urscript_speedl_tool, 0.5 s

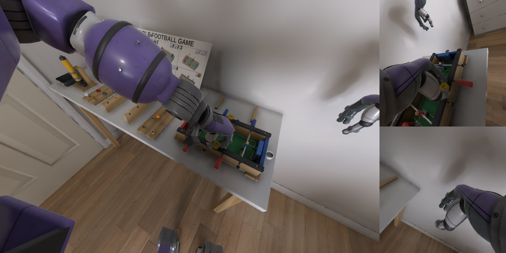R 488 306 249, 0 100 0, 50 0 87, 34, tips 15 22 124, 23 72 126, 6 72 126, -10 40 66. L 90 373 220, 0 100 0, -97 0 -23, 19, tips 17 -30 124, 25 -65 125, 5 -64 124, -10 -40 62. Base. Head 14 52. Camera 1236, 0 78 62, 100 0 0

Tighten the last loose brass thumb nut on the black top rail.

speedl(in_tool([0.000, 0.000, 0.000, 0.00, 0.00, 0.00]), a=5) # right
rq_move(164) # right
set_thumb([0.000, 0.000, 0.000]) # right
set_index([0.000, 0.000, 0.000]) # right
set_middle([0.000, 0.000, 0.000]) # right
set_ring([0.000, 0.000, 0.000]) # right
speedl(in_tool([-0.001, 0.001, 0.000, -0.01, 0.00, -1.77]), a=5) # left
rq_move(192) # left
set_thumb([0.000, 0.006, 0.001]) # left
set_index([0.000, -0.005, 0.000]) # left
set_middle([-0.001, -0.006, 0.001]) # left
set_ring([0.000, 0.000, 0.000]) # left
set_base([0.000, 0.000, 0.000])
set_head([0.00, 0.00])
